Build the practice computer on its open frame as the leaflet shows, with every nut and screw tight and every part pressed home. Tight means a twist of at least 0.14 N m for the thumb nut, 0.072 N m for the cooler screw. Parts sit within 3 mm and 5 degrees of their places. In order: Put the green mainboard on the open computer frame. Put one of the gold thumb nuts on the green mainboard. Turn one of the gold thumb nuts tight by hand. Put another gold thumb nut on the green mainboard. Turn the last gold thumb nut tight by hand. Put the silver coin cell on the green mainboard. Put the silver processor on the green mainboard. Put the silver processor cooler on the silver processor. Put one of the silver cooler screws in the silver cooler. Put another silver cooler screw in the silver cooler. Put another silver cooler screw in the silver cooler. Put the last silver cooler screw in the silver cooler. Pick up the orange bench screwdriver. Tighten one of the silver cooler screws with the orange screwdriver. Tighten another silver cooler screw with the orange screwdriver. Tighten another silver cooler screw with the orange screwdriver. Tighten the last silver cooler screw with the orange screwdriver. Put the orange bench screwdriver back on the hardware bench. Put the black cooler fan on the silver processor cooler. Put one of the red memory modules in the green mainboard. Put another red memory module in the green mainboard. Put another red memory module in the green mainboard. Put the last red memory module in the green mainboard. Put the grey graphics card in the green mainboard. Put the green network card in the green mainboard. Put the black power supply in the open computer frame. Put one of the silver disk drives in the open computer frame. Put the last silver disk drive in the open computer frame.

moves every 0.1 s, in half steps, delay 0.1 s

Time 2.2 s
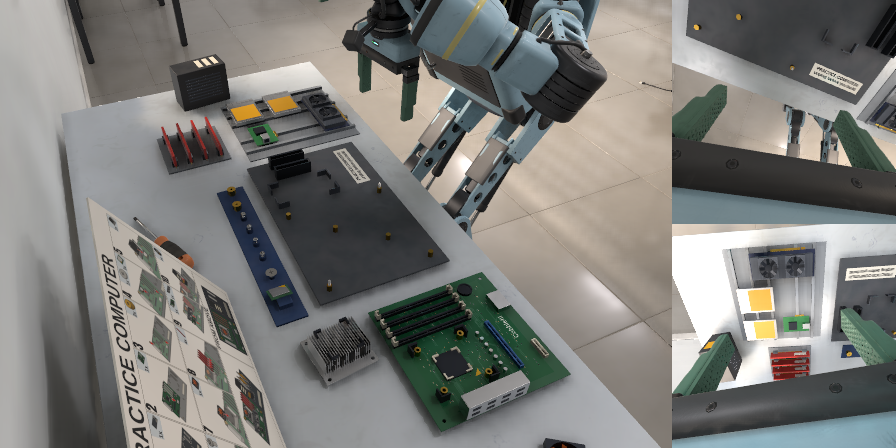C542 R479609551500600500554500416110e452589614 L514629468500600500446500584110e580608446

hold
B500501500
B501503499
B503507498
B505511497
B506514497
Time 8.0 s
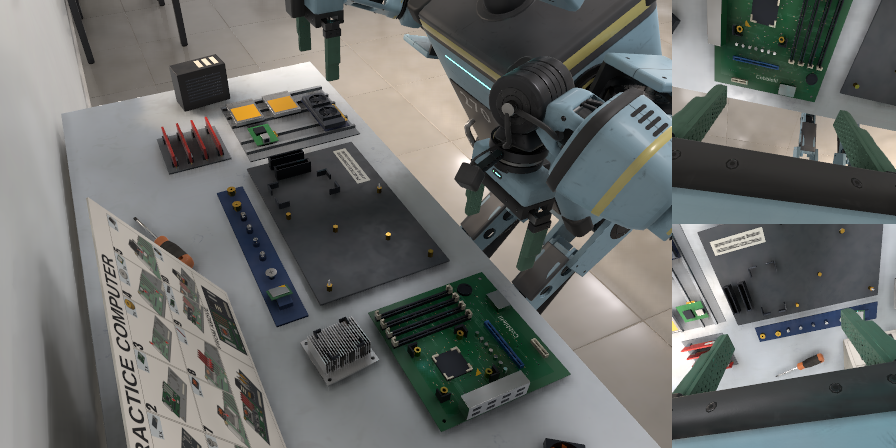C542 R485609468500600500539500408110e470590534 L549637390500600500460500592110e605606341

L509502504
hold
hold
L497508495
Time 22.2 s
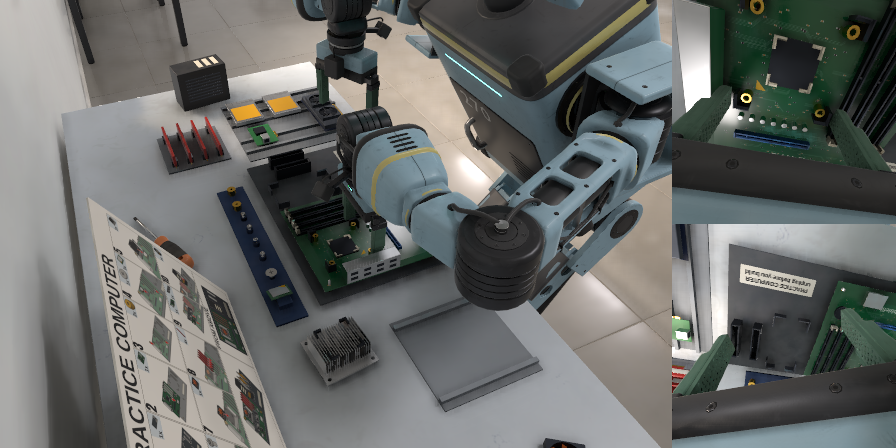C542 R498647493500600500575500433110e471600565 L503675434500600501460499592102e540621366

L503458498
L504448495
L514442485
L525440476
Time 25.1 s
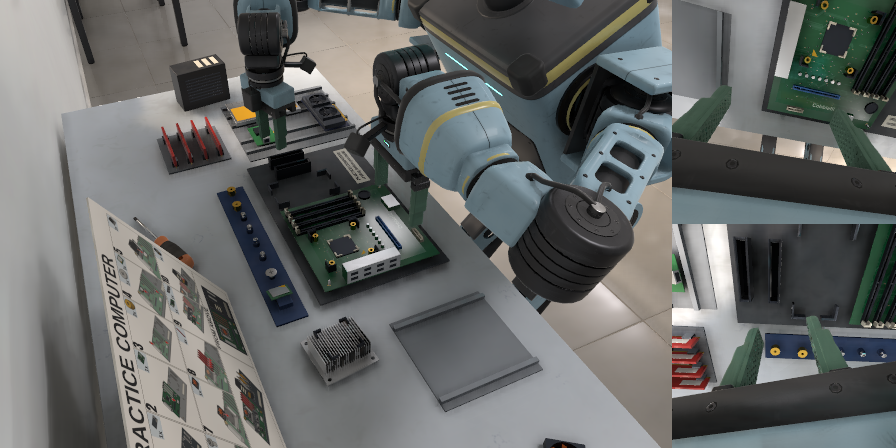C542 R457659482501600500563499422044e468609558 L516646421500600500460500592102e553606355

R438540479e494512471
R442540481498500501496
R449534484
R459526487 L500498500
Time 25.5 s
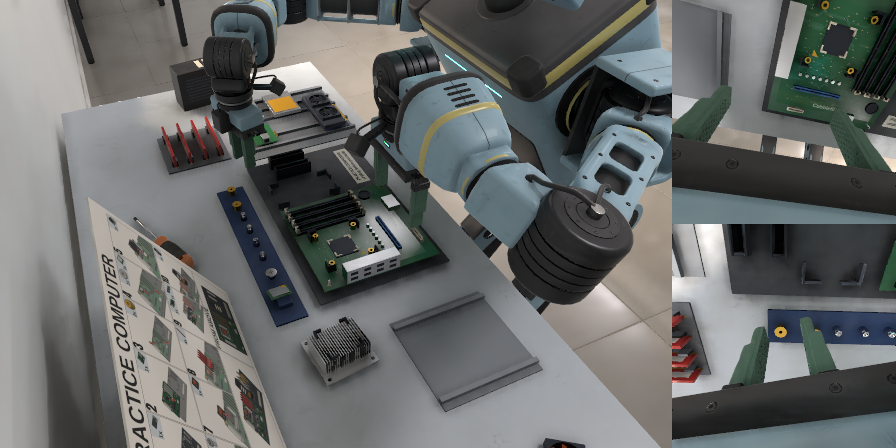C542 R443668478501600500562499421034e467613551 L516646421500600500460500591102e553606355

R472520491
R480514494
hold
R499502498500500500503
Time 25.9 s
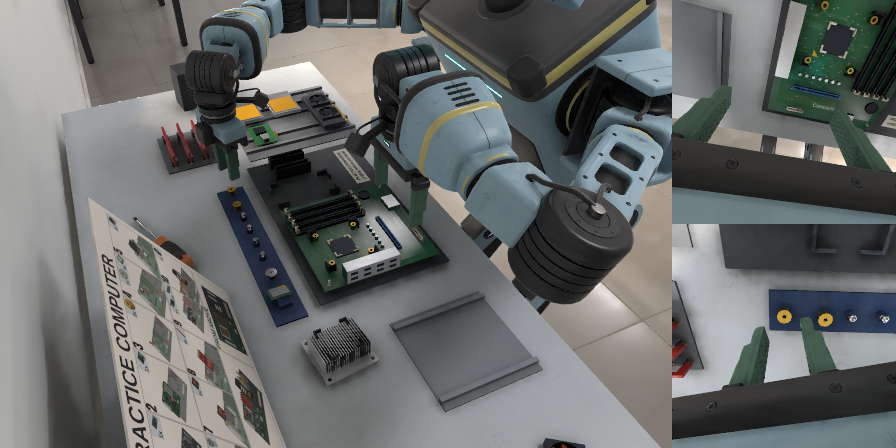C542 R438672477500600500562500422034e466615548 L516645421500600500460500592102e553606355

hold
R500500500
R500500500500500500496
hold
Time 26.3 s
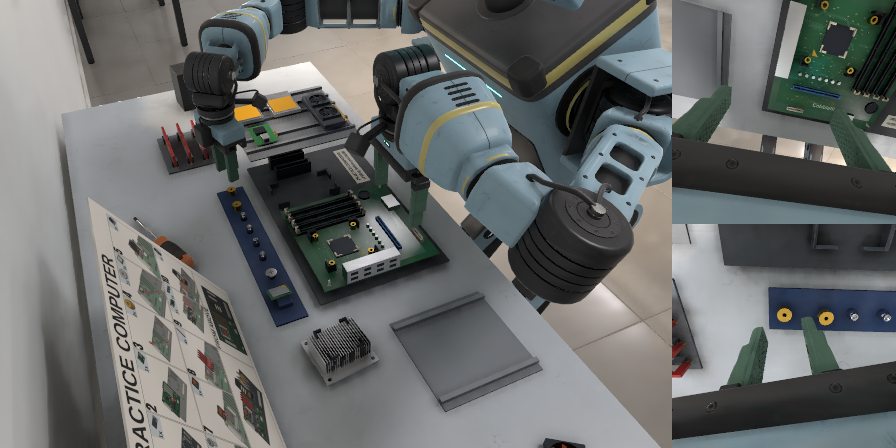C542 R438672477500600500562500422037e466615548 L516645421500600500460500592102e553606355

hold
hold
R500504500
R500510500
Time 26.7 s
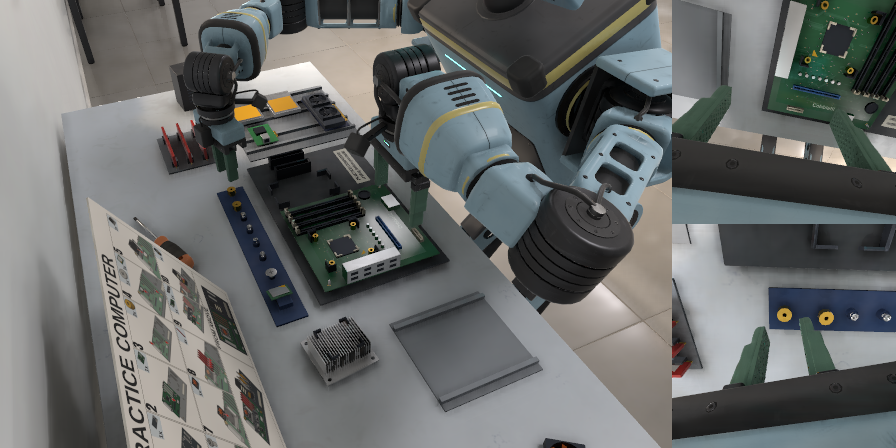C542 R438672476500600500562499422033e466615548 L516645421500600500460500591102e553606355

R500518500
R502522499500500500496
R502530499
R502534499
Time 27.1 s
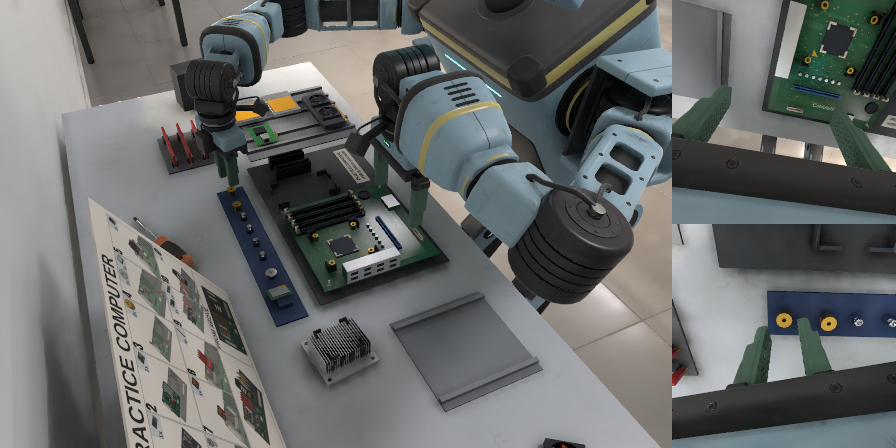C542 R438677476500600500562499422029e466617548 L516645421500600500460500591102e553606355

R503530501501500502500
R501524502
R500516500
R500510500500500500503
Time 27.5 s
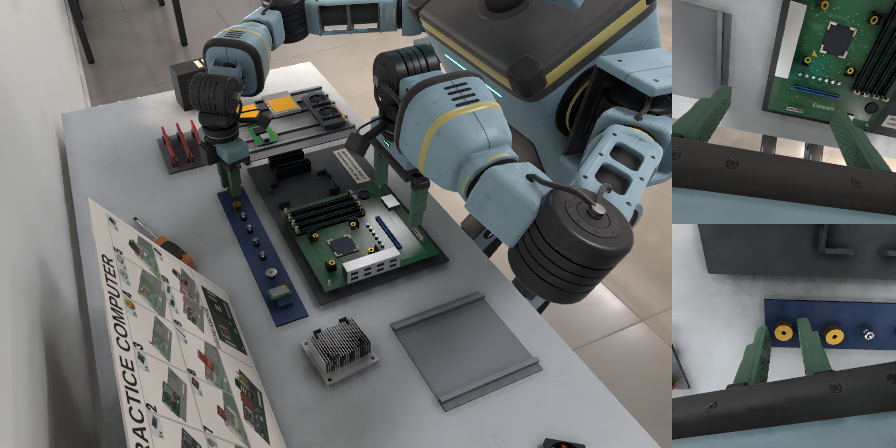C542 R438682476500600500562500422029e466620548 L516645421500600500460500591102e553606355

R500504500
R500502500500500500496
hold
hold
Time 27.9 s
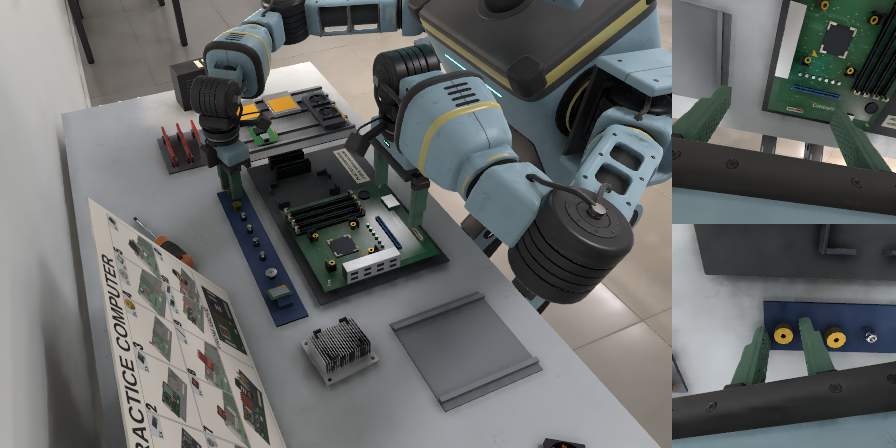C542 R438683476500600500562500422027e466620548 L516645421500600500460500592102e553606355

hold
hold
R500500500500500500483
hold
hold
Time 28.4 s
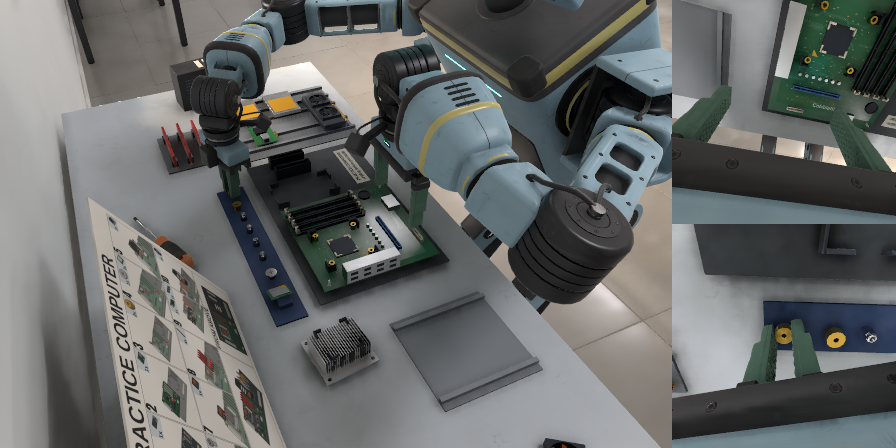C542 R438683476500600500562500422017e466620548 L516645421500600500460500592102e553606355

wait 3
R500490500
R500478500
R500466500
R503458501
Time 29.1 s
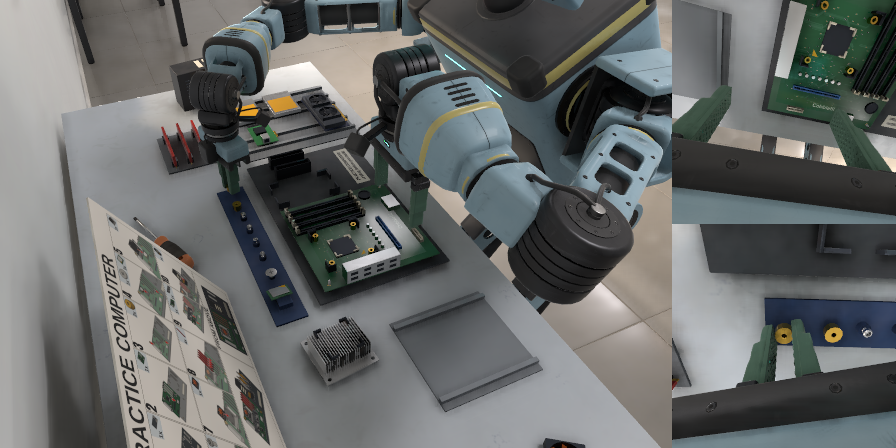C542 R438679476500600500562500422017e466618548 L516645421500600500460500592102e553606355

R516454500
R532458499
R555474502e502482515
R574488502
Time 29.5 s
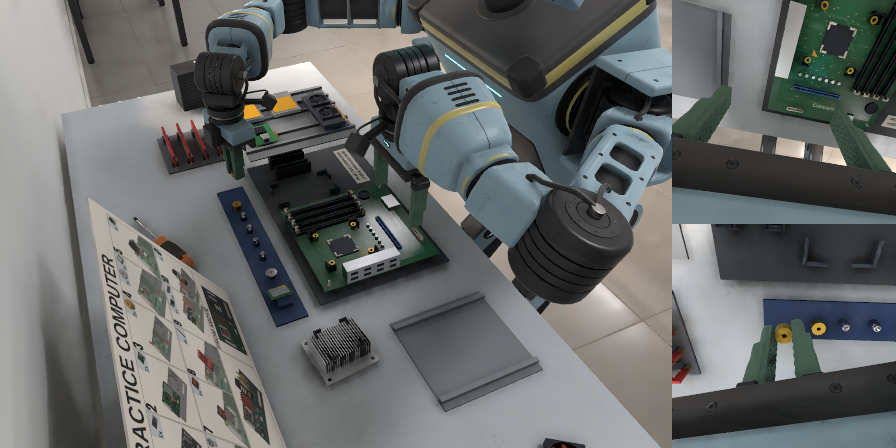C542 R445670476499600500562501422017e467614551 L516645421500600500460500591102e554606355

R582496500
R585498498
R585496498
R583498499
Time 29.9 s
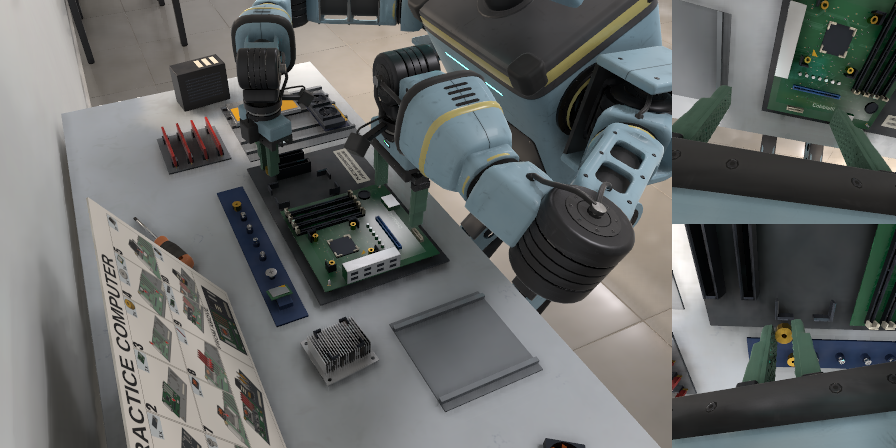C542 R464669476499600500562501422017e467613553 L516645421500600500460500592102e554606355

R583496499e499492494
R585494498
R585492498
R585494498
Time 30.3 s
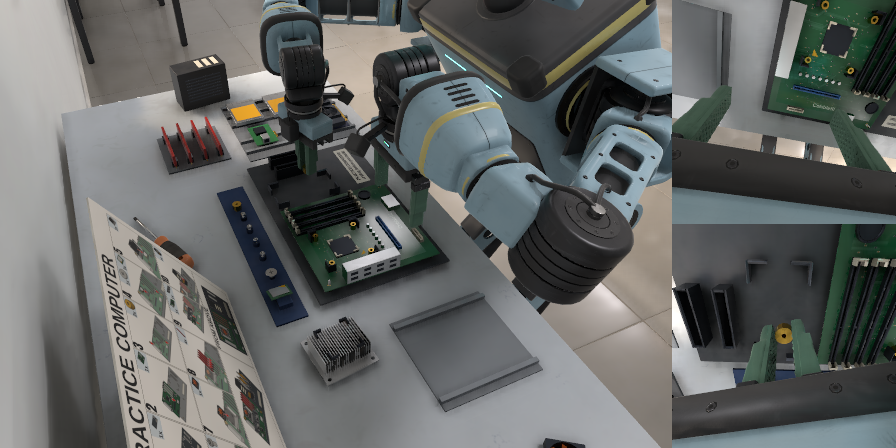C542 R482668475499600500562501421017e467612551 L516645421500600500460500591102e553606355

R583498499
R583504499
R581512498e498502462
R578516497
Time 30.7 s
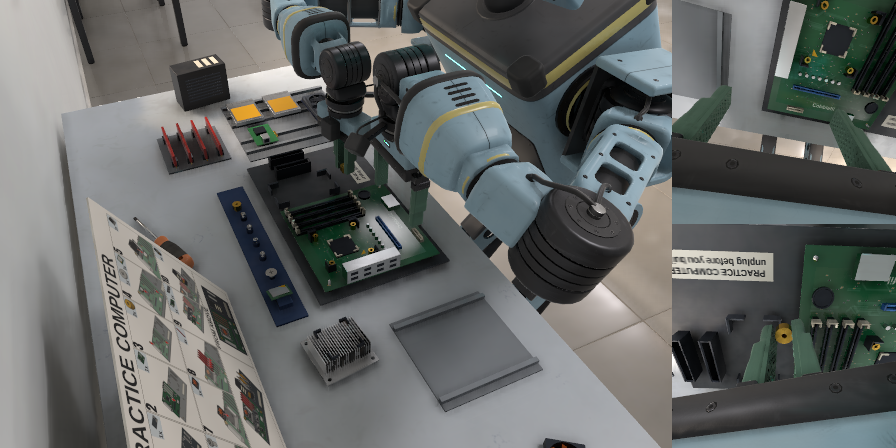C542 R501669475499600500562501422017e466613543 L516645421500600500460500591102e553606355

R566516497499500498500
R550516498
R535512500
R523508500
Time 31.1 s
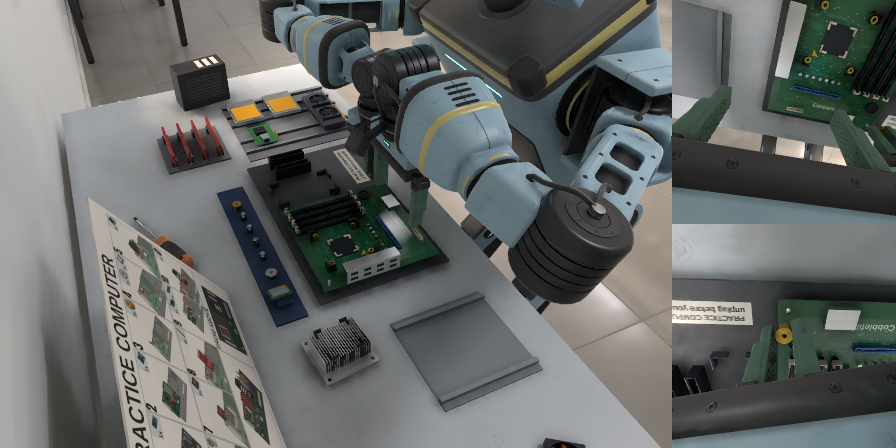C542 R512672474500600500562500421017e466615536 L516645421500600500460500592102e553606355

R512504500
hold
hold
hold
R500504500
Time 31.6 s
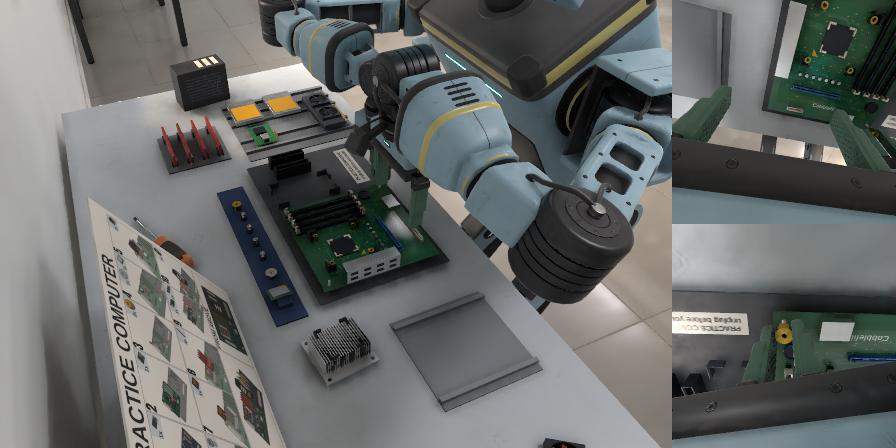C542 R514673474500600500562500422017e466615535 L516645421500600500460500592102e553606355

R500508500
R500512500
R498512501
hold
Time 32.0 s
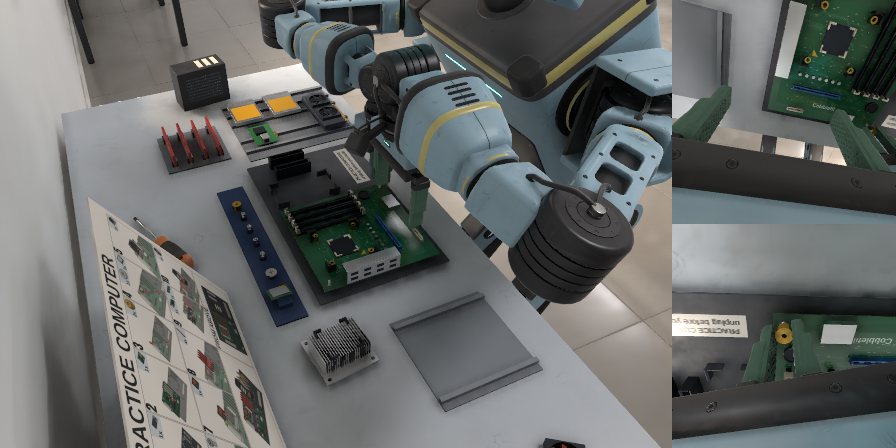C542 R514675474500600500562500422017e466617535 L516645421500600500460500591102e553606355

R500502500
hold
hold
hold
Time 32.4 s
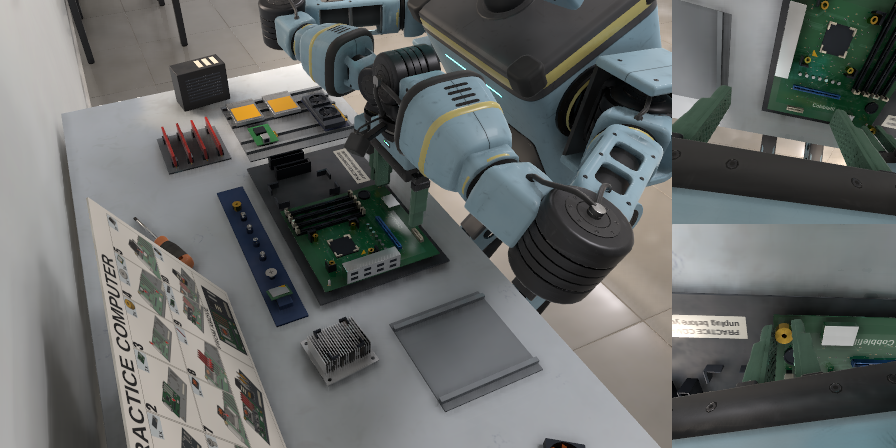C542 R514675474500600500562500422017e466617535 L516645421500600500460500591102e553606355

hold
R501502502
R501504502
hold
R500502500
R500504500
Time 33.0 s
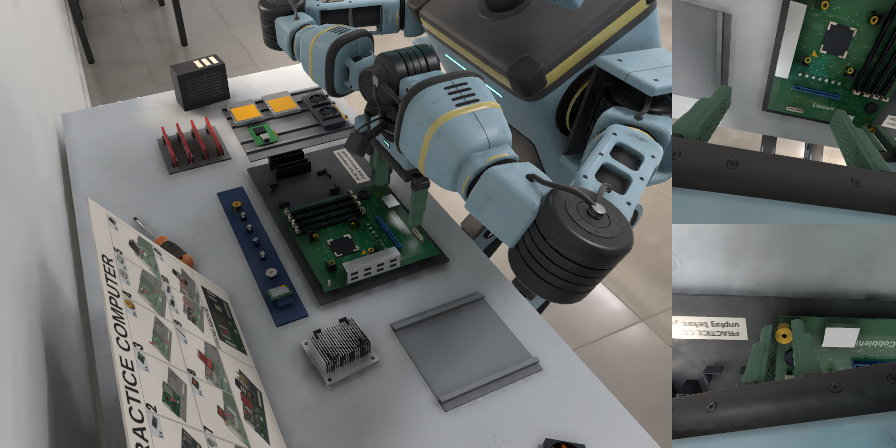C542 R514676474500600500562500422017e466617535 L516645421500600500460500591102e553606355

hold
R500502500
R500502500
hold
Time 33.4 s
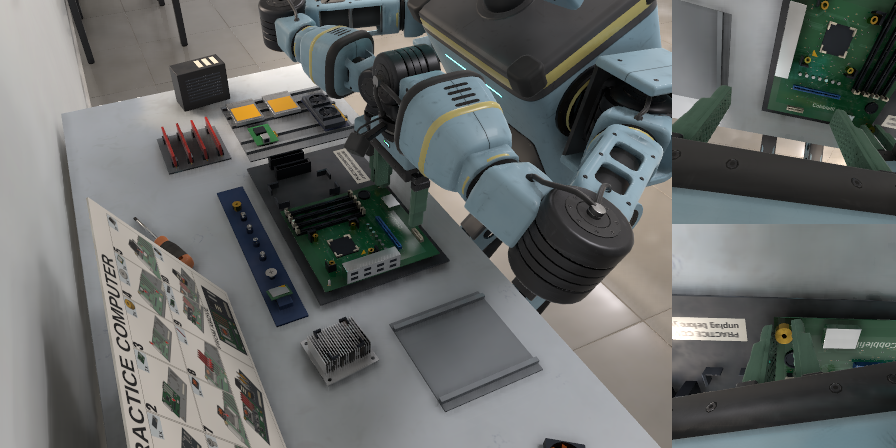C542 R514677474500600500562500422017e466618535 L516645421500600500460500591102e553606355

R500502500
hold
R500500500
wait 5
R500500500500502500500
R500500500500514500500
R500502500500530500500
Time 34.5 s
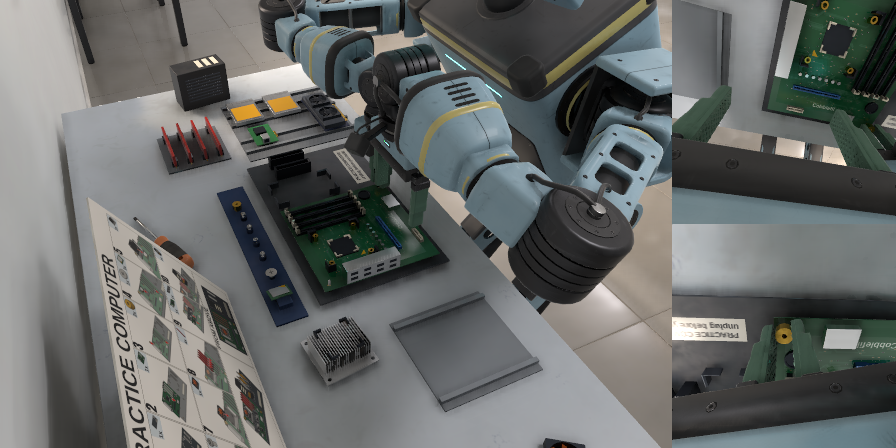C542 R514677474500600500561500420017e466618535 L516645421500600500460500592102e553606355

R500502500500536500500
R500502500500538500500
R500504500500538500500
R500502500500538500500
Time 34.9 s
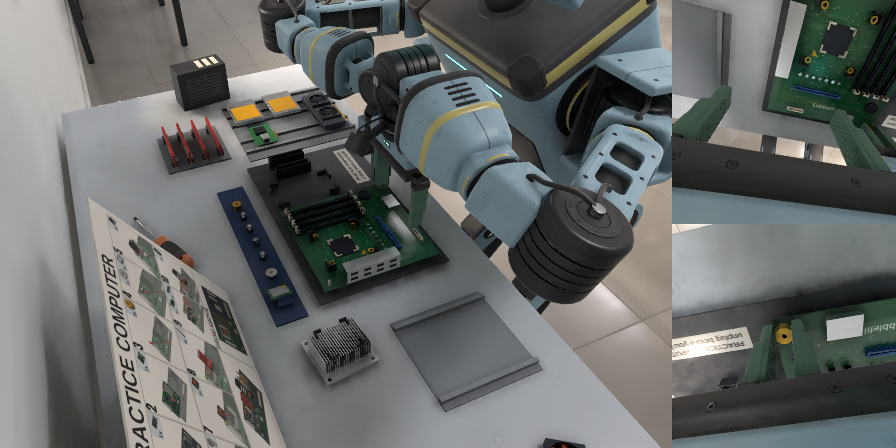C542 R514677474500600500537500407017e466619535 L516645421500600500460500591102e553606355

R500502500500538500500
R500502500500538500500
R500502500500538500500
R500502500500538500500
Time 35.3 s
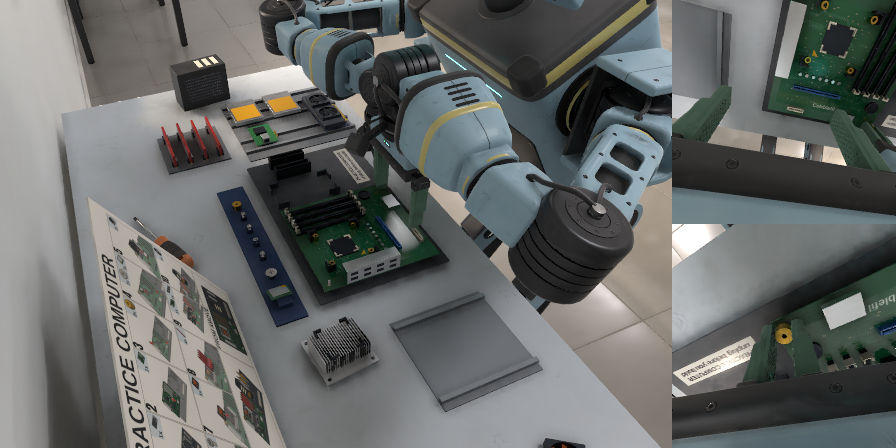C542 R514677474500600500509500400017e466620535 L516645421500600500460500591102e553606355

R500502500500538500500
R500502500500538500500
R500502500500538500500
R500502500500538500500
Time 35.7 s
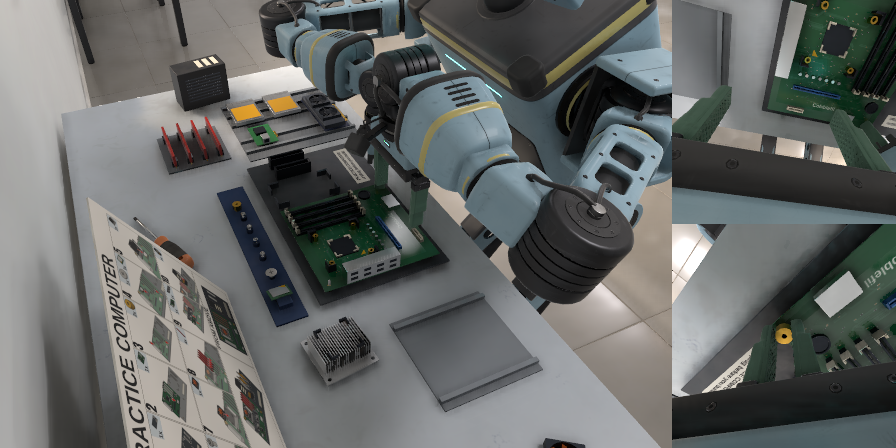C542 R514677474500600500480500402017e466622535 L516645421500600500460500591102e553606355

R500502500500538500500
R500502500500538500500
R500502500500538500500
R500502500500538500500
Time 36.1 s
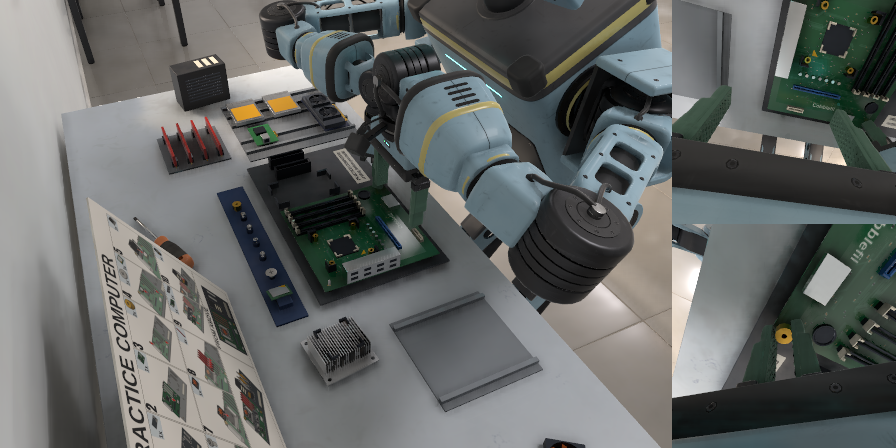C542 R514677474500600500452500412017e467623535 L516645421500600500460500592102e553606355

R500502500500538500500
R500502500500538500500
R500502500500538500500
R500502500500538500500
